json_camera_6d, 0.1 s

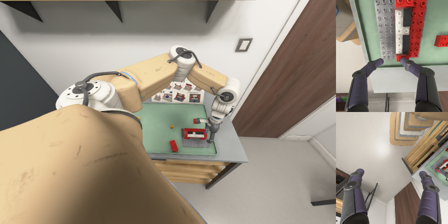R 331 214 64, 0 70 72, -53 -61 59, 126, tips 0 -74 146, 0 74 147. L 219 133 624, 0 69 72, 5 -72 69, 38, tips 0 27 146, 0 -27 147. Base. Head 58 46. Camera 615, 0 -70 -72
{"right": {"position": [0.331, 0.214, 0.064], "rotation": [-0.845, 0.384, -0.372, -0.535, -0.606, 0.589], "gripper": 0.126, "thumb": [0.000, -0.074, 0.146], "index": [0.000, 0.074, 0.147]}, "left": {"position": [0.219, 0.133, 0.624], "rotation": [-0.999, -0.034, 0.038, 0.051, -0.720, 0.692], "gripper": 0.038, "thumb": [0.000, 0.027, 0.146], "index": [0.000, -0.027, 0.147]}, "base": [0.000, 0.000, 0.000], "head": [1.006, 0.800]}

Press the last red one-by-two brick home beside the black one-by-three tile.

{"right": {"position": [0.331, 0.214, 0.064], "rotation": [-0.845, 0.384, -0.372, -0.535, -0.606, 0.589], "gripper": 0.126, "thumb": [0.000, -0.074, 0.146], "index": [0.000, 0.074, 0.147]}, "left": {"position": [0.218, 0.137, 0.627], "rotation": [-0.999, -0.034, 0.038, 0.051, -0.719, 0.693], "gripper": 0.039, "thumb": [0.000, 0.028, 0.146], "index": [0.000, -0.028, 0.147]}, "base": [0.000, 0.000, 0.000], "head": [1.006, 0.800]}
